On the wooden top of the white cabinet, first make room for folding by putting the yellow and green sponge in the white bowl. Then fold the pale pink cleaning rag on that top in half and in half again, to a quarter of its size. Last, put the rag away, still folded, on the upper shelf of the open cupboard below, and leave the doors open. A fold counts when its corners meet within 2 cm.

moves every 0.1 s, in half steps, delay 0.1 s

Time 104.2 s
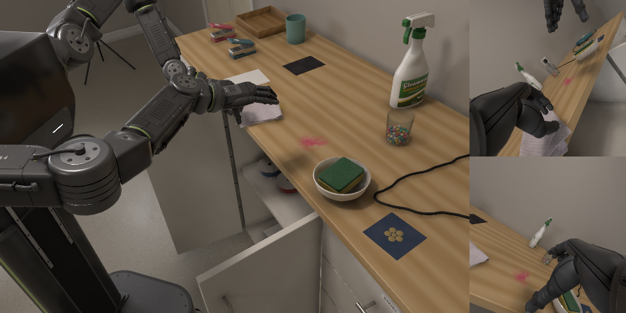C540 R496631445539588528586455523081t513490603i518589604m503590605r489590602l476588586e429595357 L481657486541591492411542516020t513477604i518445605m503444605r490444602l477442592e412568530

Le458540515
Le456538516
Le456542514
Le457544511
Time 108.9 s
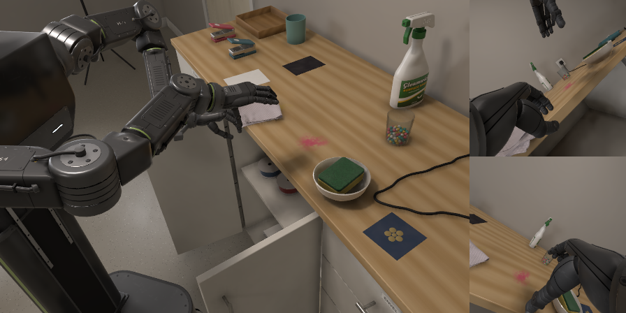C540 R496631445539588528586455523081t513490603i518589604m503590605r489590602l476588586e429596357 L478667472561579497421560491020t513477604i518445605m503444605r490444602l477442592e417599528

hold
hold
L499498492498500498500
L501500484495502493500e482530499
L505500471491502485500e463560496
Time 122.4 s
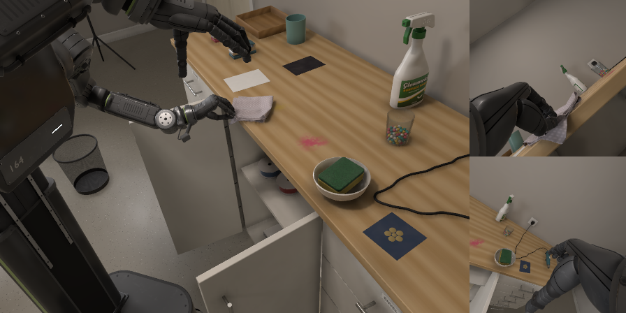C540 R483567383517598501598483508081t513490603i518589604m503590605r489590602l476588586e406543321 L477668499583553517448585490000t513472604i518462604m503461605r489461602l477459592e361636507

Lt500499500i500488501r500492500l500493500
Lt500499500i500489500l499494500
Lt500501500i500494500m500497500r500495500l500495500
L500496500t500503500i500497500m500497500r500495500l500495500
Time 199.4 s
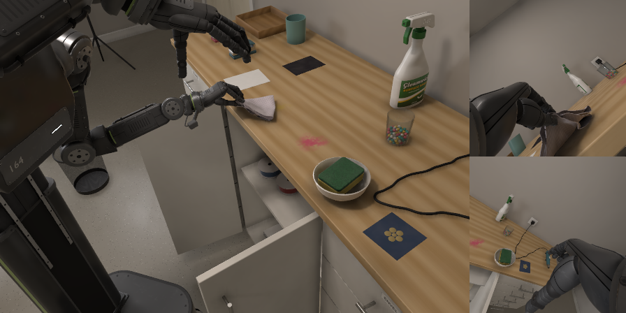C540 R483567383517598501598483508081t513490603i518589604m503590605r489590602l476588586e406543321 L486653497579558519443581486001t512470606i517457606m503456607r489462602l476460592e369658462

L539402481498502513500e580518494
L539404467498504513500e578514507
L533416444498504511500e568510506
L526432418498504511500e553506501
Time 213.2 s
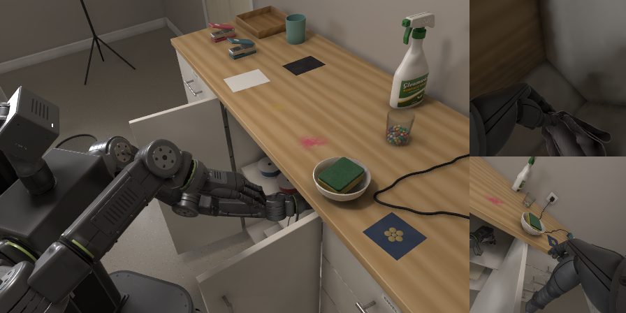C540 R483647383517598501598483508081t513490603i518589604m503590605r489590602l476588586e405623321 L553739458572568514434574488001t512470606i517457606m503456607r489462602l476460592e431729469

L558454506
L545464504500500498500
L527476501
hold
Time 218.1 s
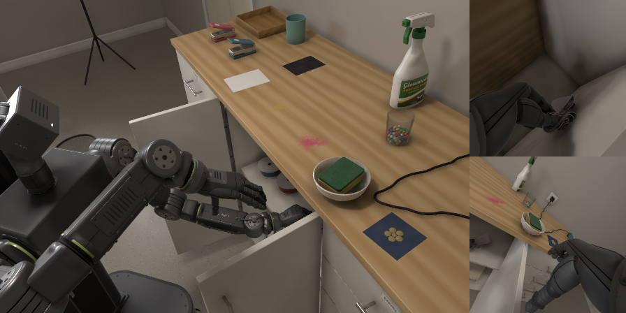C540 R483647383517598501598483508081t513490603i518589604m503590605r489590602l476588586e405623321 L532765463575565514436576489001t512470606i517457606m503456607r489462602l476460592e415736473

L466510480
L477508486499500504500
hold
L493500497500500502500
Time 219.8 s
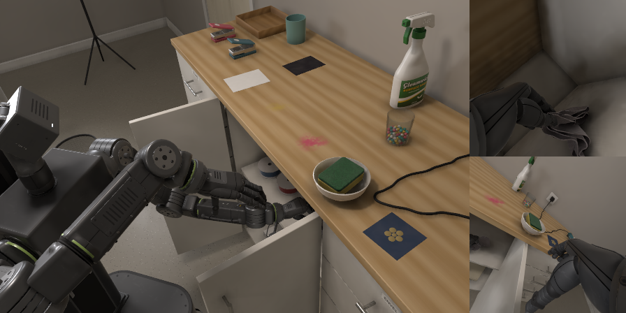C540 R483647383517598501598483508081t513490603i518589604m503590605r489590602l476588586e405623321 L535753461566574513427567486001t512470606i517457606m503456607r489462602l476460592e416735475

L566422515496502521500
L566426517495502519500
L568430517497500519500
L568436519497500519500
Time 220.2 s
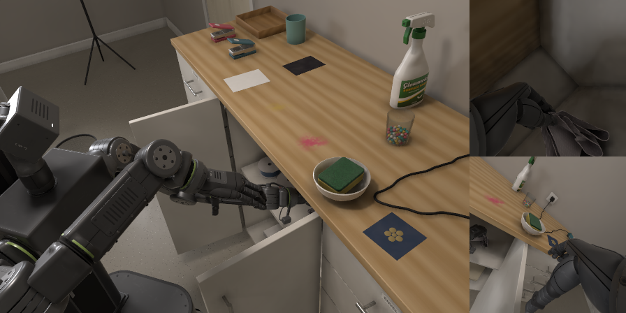C540 R483647383517598501598483508081t513490603i518589604m503590605r489590602l476588586e405623321 L546741464557582511420558485001t512470606i517457606m503456607r489462602l476460592e432725481

L570438518497500519500
L568444519497500517500
L564448519496500515500
L551456515496500513500
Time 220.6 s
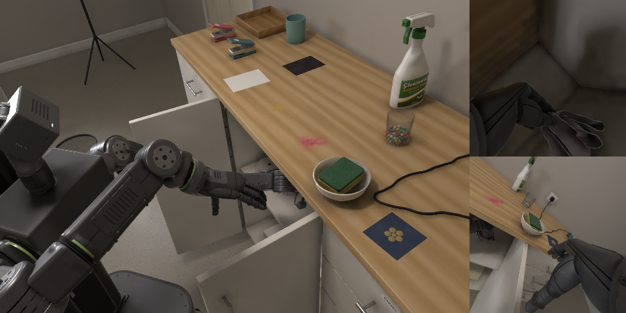C540 R483647383517598501598483508081t513490603i518589604m503590605r489590602l476588586e405623321 L557734467549587510415550484001t512470606i517457606m503456607r489462602l476460592e443716480

L539464512
L521476506499500506500
hold
hold
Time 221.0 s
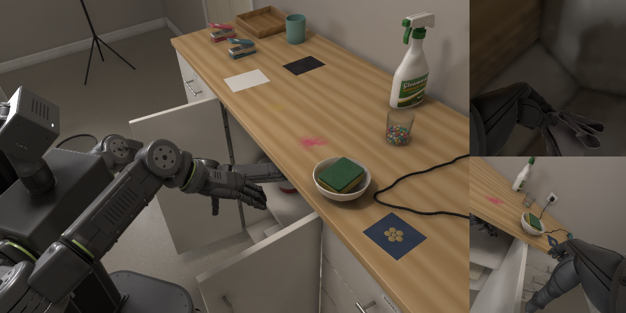C540 R483647383517598501598483508081t513490603i518589604m503590605r489590602l476588586e405623321 L562730468545589509413546483001t512470606i517457606m503456607r489462602l476460592e448711479

hold
hold
hold
hold
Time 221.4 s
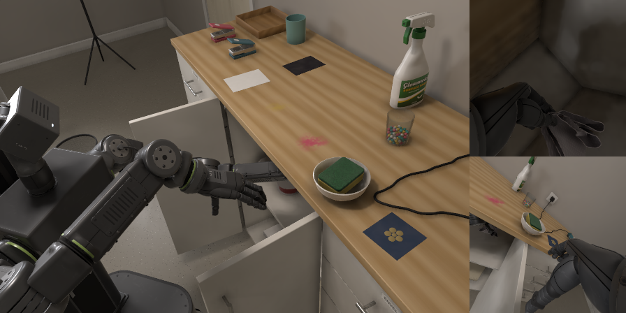C540 R483647383517598501598483508081t513490603i518589604m503590605r489590602l476588586e405623321 L562729468545589509412545483001t512470606i517457606m503456607r489462602l476460592e449710478

hold
hold
hold
hold
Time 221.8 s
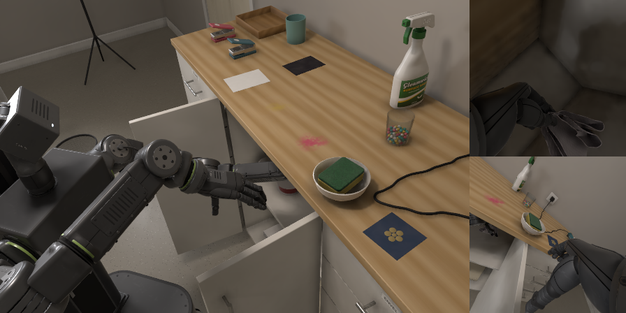C540 R483647383517598501598483508081t513490603i518589604m503590605r489590602l476588586e405623321 L562729468545589509412545483001t512470606i517457606m503456607r489462602l476460592e449710478

hold
hold
hold
hold
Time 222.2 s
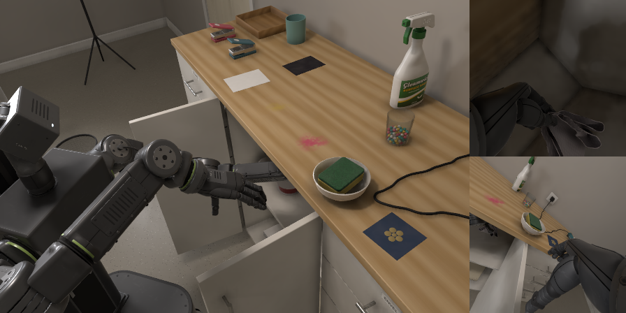C540 R483647383517598501598483508081t513490603i518589604m503590605r489590602l476588586e405623321 L562729468545589509412545483001t512470606i517457606m503456607r489462602l476460592e449710478

hold
hold
hold
hold
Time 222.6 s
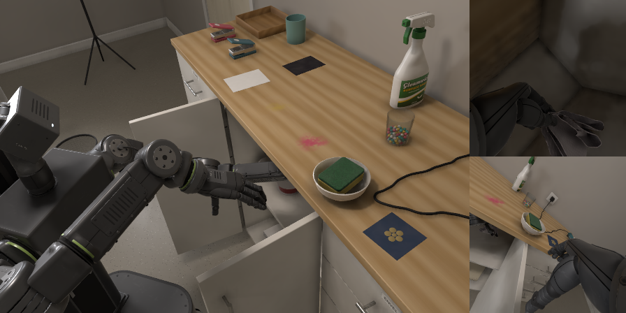C540 R483647383517598501598483508081t513490603i518589604m503590605r489590602l476588586e405623321 L562729468545589509412545483001t512470606i517457606m503456607r489462602l476460592e449710478

hold
hold
hold
hold
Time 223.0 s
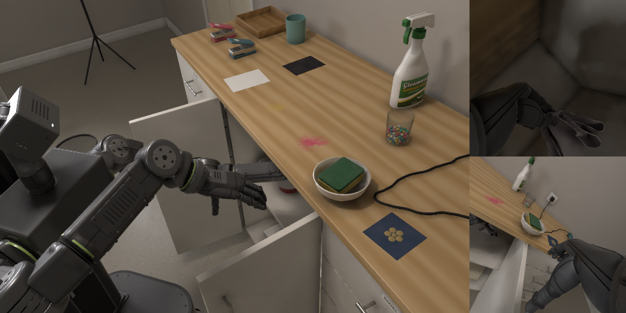C540 R483647383517598501598483508081t513490603i518589604m503590605r489590602l476588586e405623321 L562729468545589509412545483001t512470606i517457606m503456607r489462602l476460592e449710478

hold
hold
hold
hold
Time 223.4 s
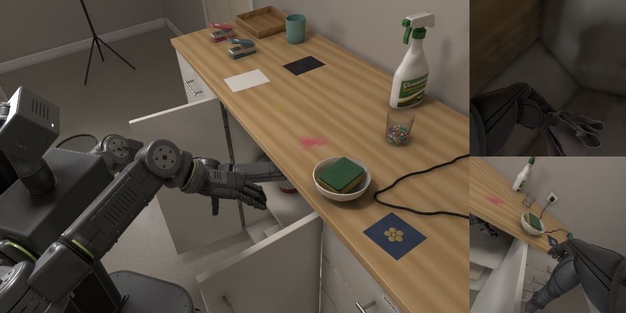C540 R483647383517598501598483508081t513490603i518589604m503590605r489590602l476588586e405623321 L562729468545589509412545483001t512470606i517457606m503456607r489462602l476460592e449710478

hold
hold
hold
hold
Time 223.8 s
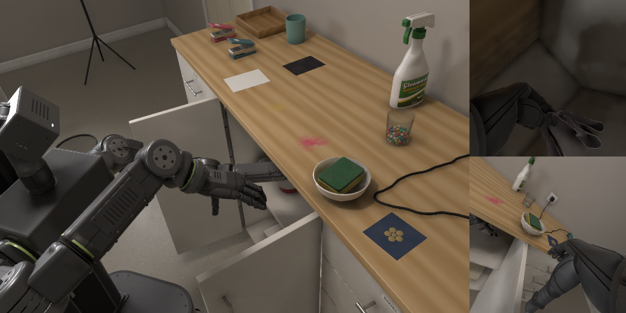C540 R483647383517598501598483508081t513490603i518589604m503590605r489590602l476588586e405623321 L562729468545589509412545483001t512470606i517457606m503456607r489462602l476460592e449710478

hold
L511500502
L525504504500500498500
L541506505
L550512506
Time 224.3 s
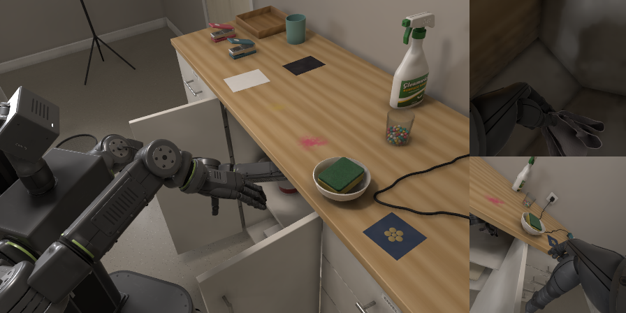C540 R483647383517598501598483508081t513490603i518589604m503590605r489590602l476588586e405623321 L564730469545589509413546483001t512470606i517457606m503456607r489462602l476460592e451708476

L541522505499502496500
L527534501
L504544497
L483550495502500498500
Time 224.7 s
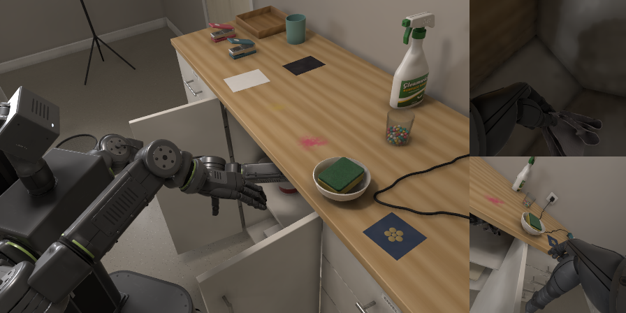C540 R483647383517598501598483508081t513490603i518589604m503590605r489590602l476588586e405623321 L570733469546589508413546484001t512470606i517457606m503456607r489462602l476460592e455704472

L464554492502500498500
L451554488501500496500
L443552488501500494500
L437550487501500494500e443560522
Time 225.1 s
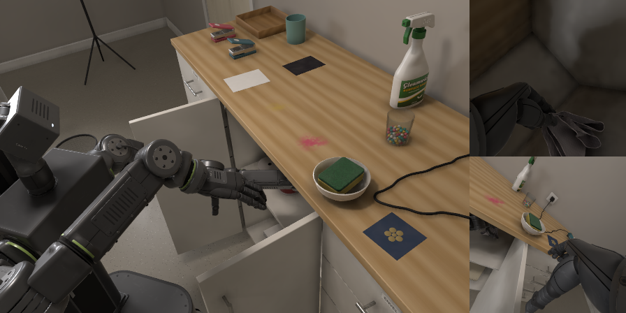C540 R483647383517598501598483508081t513490603i518589604m503590605r489590602l476588586e405623321 L566742468547588509414548484001t512470606i517457606m503456607r489462602l476460592e450712473

L435548489501500494500e441556522
L435546489501500494500e440552519
L437544491501500492500e441550512
L439540490501500492500e443546508
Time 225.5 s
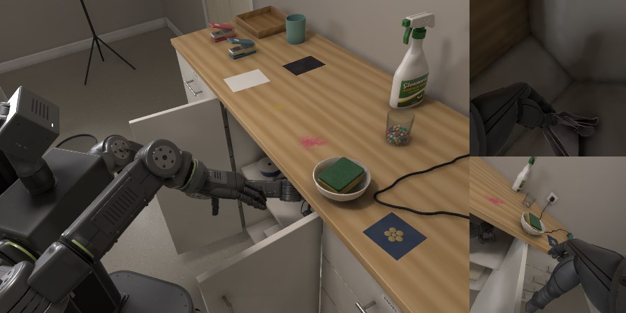C540 R483647383517598501598483508081t513490603i518589604m503590605r489590602l476588586e405623321 L557750467550586509415551484001t512470606i517457606m503456607r489462602l476460592e440720476

L448534493e450538505
L458526493501500494500e460530503
L473516497
L483508497502500498500
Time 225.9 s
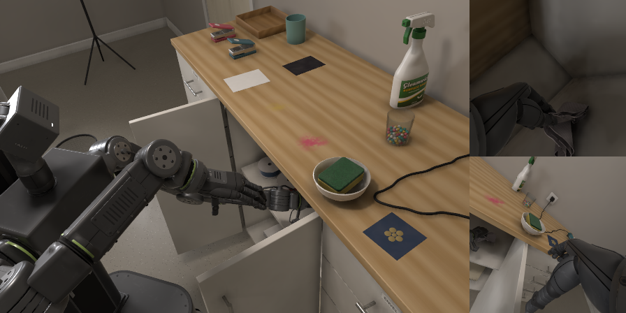C540 R483647383517598502598483508081t513490603i518589604m503590605r489590602l476588586e405623321 L550754466553584509417554484001t512470606i517457606m503456607r489462602l476460592e434725477

hold
hold
hold
hold
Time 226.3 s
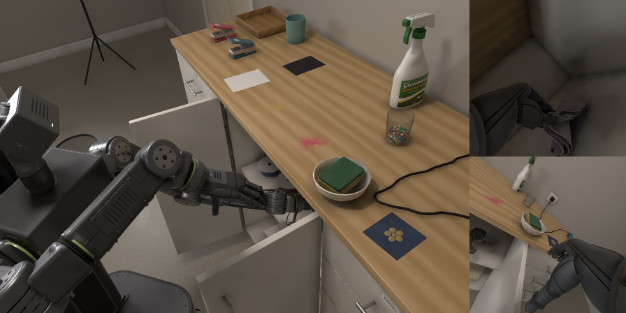C540 R483647383517598501598483508081t513490603i518589604m503590605r489590602l476588586e405623321 L548756465554584510418555485001t512470606i517457606m503456607r489462602l476460592e433726478

L496498487
L492500475500498498500
L487504462501498496500
L482506456
L480512455501500494500
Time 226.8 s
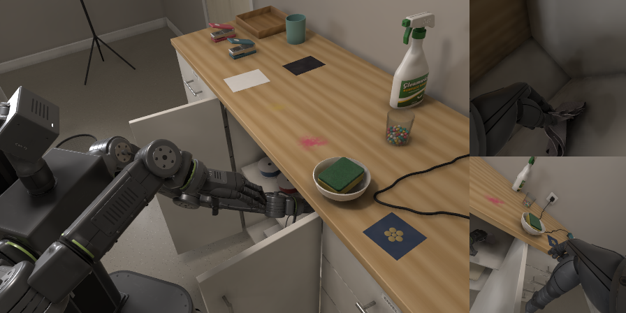C540 R483647383517598501598483508081t513490603i518589604m503590605r489590602l476588586e405623321 L547756461555583511418556484001t512470606i517457606m503456607r489462602l476460592e431728474

L476516455503500491500
L477520461502500489500
L480520465
L486512476501500494500
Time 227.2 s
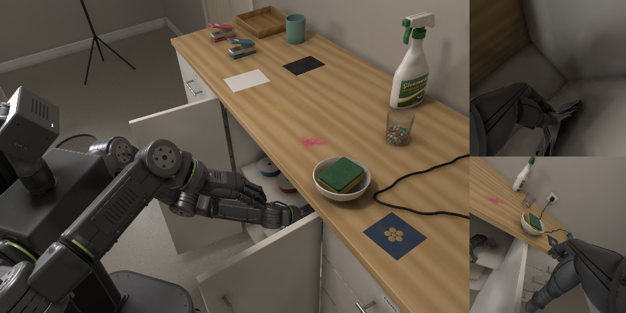C540 R483647383517598501598483508081t513490603i518589604m503590605r489590602l476588586e405623321 L544759456558581511421559485001t512470606i517457606m503456607r489462602l476460592e429730470

L492506487
hold
hold
hold
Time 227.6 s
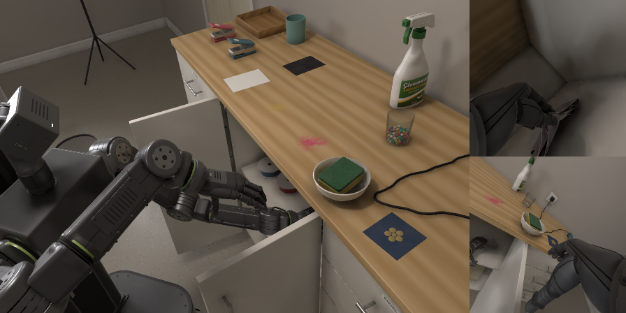C540 R483647383517598501598483508081t513490603i518589604m503590605r489590602l476588586e405623321 L543760453559580511422560485001t512470606i517457606m503456607r489462602l476460592e427732468

hold
L497488509
L499480516
L498472525
L495472529
L490476536
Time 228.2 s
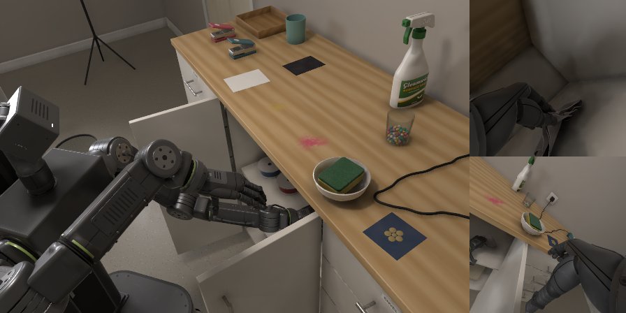C540 R483647383517598501598483508081t513490603i518589604m503590605r489590602l476588586e405623321 L543758456559580511422560485001t512470606i517457606m503456607r489462602l476460592e427731471

L485482541
L481486544
L479490544
L481492542
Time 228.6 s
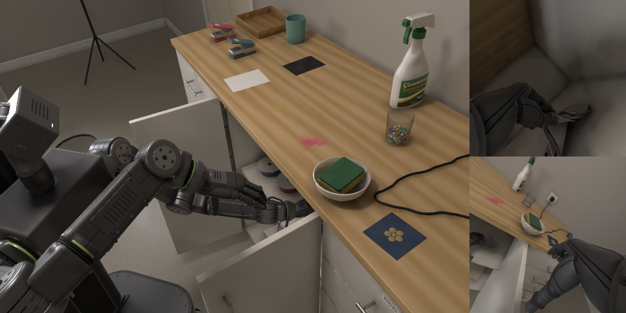C540 R483647383517598502598483508081t513490603i518589604m503590605r489590602l476588586e405623321 L541755461559580511422560485001t512470606i517457606m503456607r489462602l476460592e425731475

L484494537
L488494526
hold
hold
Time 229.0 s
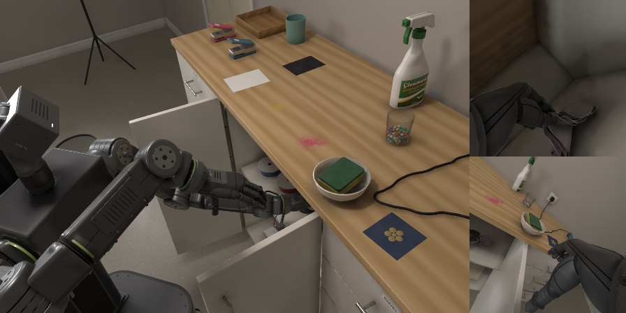C540 R483647383517598501598483508081t513490603i518589604m503590605r489590602l476588586e405623321 L539755467559580511422560485001t512470606i517457606m503456607r489462602l476460592e422731481

hold
hold
L491508493
L483516487502502498500
L476526480501502496500
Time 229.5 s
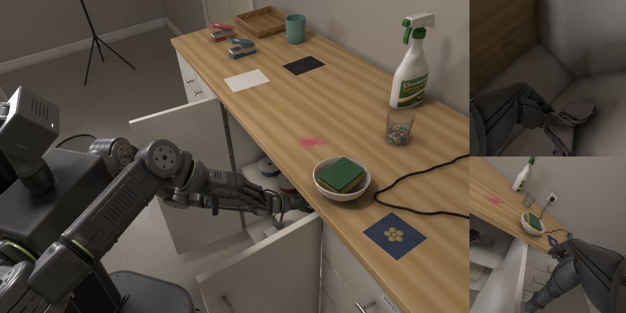C540 R483647383517598501598483508081t513490603i518589604m503590605r489590602l476588586e405623321 L538755467559580511422560485001t512470606i517457606m503456607r489462602l476460592e421732480

L472530477501502494500
L469532475501500492500e469522471
L465532476502500489500e464522466
L465532476502500487500
